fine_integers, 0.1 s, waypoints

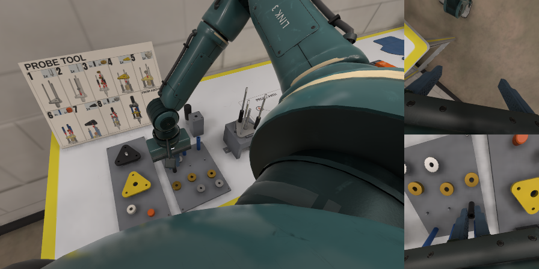R 375 -215 856, 0 0 -100, 33 94 0, 13. L 278 361 967, 0 -1 -100, -29 96 -1, 110. Base. Head -45 49. Camera 85 -55 1355, 47 -47 -75, -70 -71 0
37504,-21537,85568,5329,30938,-39,1299,27811,36057,96704,4607,-31069,85,11000,0,0,0,-7806,8483

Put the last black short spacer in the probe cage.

37520,-21522,89905,5464,30884,44,0,27794,36054,96803,4453,-31092,43,11000,63,0,0,-7746,8457
